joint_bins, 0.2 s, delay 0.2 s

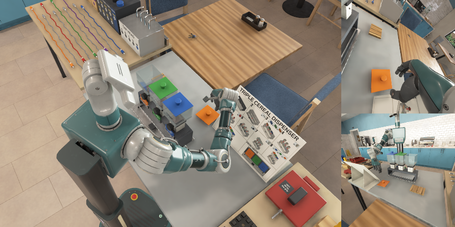R joints 39 27 -32 77 54 -66 -23, 637 -129 160, 0 -1 -100, 74 68 0, 45, tips 15 17 124, 24 77 125, 6 77 125, -10 41 66, -21 39 60. Torso joints 792. Base. Camera -228 -434 1320, 48 33 -82, 57 -82 0

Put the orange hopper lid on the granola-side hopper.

128 120 126 108 130 140 113 121 128 128 128 128 128 128 128 128 128 128 128 128 128 128 128 128 128 128 128
